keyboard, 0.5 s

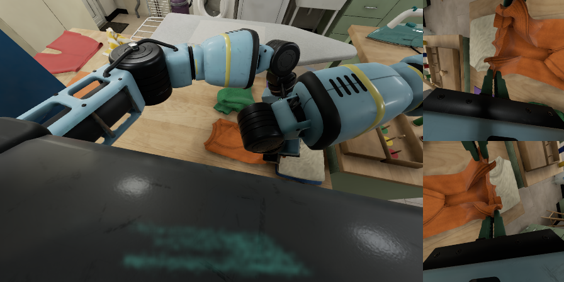R 207 389 161, 58 81 11, 79 -52 -32, 5. L 255 389 278, 45 85 -27, -79 52 32, 6. Base. Head 11 63. Camera 1321, 0 89 46, 100 0 0

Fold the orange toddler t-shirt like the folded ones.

R> a44 w13 k1 l2 x1 L> a45 w13 k1 l2 x1
